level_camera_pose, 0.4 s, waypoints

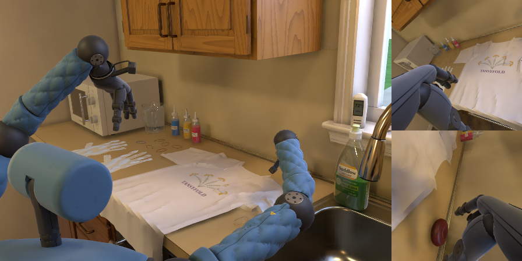R 326 514 1206, 63 72 28, -32 -9 94, 64, tips 17 -8 123, 29 101 125, 6 44 75, -13 40 67. L -209 261 980, 0 100 0, -14 0 -99, 96, tips 17 13 122, 29 -106 123, 6 -107 125, -18 -107 121. Camera 1499, -1 29 96, 100 5 0
R581628551563572528468491594064t500500500i500500500m500500500r500500500 L448565495500600500486500401096t500500500i500500500m500500500r500500500

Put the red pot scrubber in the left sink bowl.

R583629553563572529468491594064t500499500i500501499
